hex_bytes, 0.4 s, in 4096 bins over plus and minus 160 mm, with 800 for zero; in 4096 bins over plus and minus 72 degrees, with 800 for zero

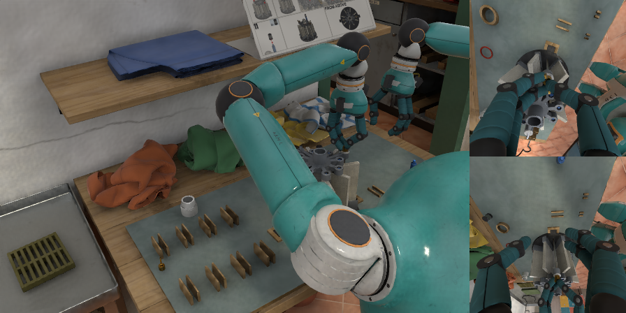R 356 560 1012, -22 97 -13, 51 0 -86, 53, tips 0 -36 145, 12 35 146, -12 35 146. L 233 552 914, 0 100 0, 72 0 -70, 0, tips 0 5 142, 12 -10 147, -12 -4 146. Base. Camera 753, -3 53 85, 100 6 0

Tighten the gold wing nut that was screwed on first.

8008008008008008009328008008008008008008008008007FB8018007FD7FF97DFFF800800800800800800800800800800800800
